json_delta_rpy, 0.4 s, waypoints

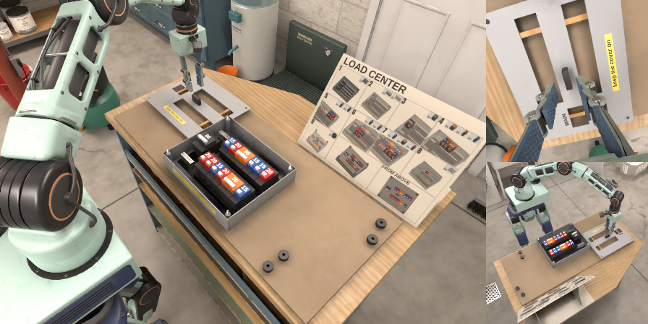R 565 380 117, -1 -1 -100, -100 0 1, 32. Base. Camera 80 -432 774, 43 50 -75, 75 -66 -1

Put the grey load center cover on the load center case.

{"arm": {"position": {"x": 0.6, "y": 3.1, "z": -57.1}, "rotation": {"roll": 0.5, "pitch": -0.4, "yaw": 0.0}}}
